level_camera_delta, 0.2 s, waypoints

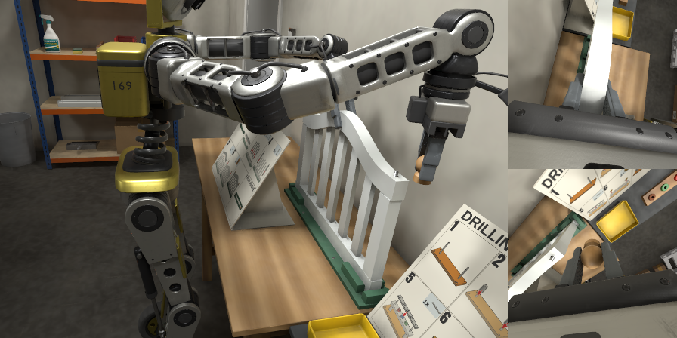R 292 231 542, 0 100 0, -24 0 -97, 29. L 240 258 864, 14 78 -61, -97 0 -23, 28. Base. Camera 588, 2 41 91, 100 -5 0

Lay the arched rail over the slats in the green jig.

R500500500500500500472 L499502500500500500472 B500500500
